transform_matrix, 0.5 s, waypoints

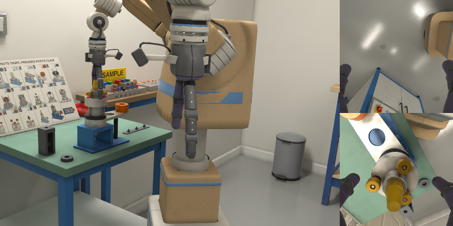R 319 -137 205, 0 0 -100, -20 98 0, 104, tips 0 -61 146, 0 60 147. L 146 616 285, 0 0 -100, 0 -100 0, 126, tips 0 75 146, 0 -74 147. Base. Camera 257 1225 473, -14 -96 -24, -99 13 5
right matrix: -0.979 -0.203 -0.004 0.319 -0.203 0.979 -0.002 -0.137 0.004 -0.001 -1.000 0.205; gripper: 0.104; thumb: 0.000 -0.061 0.146; index: 0.000 0.060 0.147
left matrix: 1.000 0.000 -0.002 0.146 0.000 -1.000 -0.002 0.616 -0.002 0.002 -1.000 0.285; gripper: 0.126; thumb: 0.000 0.075 0.146; index: 0.000 -0.074 0.147
base: 0.000 0.000 0.000

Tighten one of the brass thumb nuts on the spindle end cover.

right matrix: -0.957 -0.291 -0.003 0.324 -0.291 0.957 -0.003 -0.139 0.004 -0.002 -1.000 0.204; gripper: 0.105
left matrix: 1.000 0.000 -0.003 0.146 0.000 -1.000 -0.002 0.616 -0.003 0.002 -1.000 0.285
